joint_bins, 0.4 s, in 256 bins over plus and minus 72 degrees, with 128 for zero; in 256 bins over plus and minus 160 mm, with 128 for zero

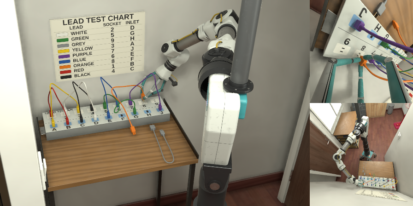R joints 76 99 -116 79 144 -29 -85, 346 -742 909, 56 11 -82, 73 41 55, 16, tips 0 -8 195, 15 4 198, -17 7 198. Torso joints 518. Base. Camera 100 1110 2116, 9 -83 -56, -99 -12 3

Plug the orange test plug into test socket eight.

128 127 126 127 132 129 125 1 128 128 128 128 128 128 128 128 128 128 128 128 128
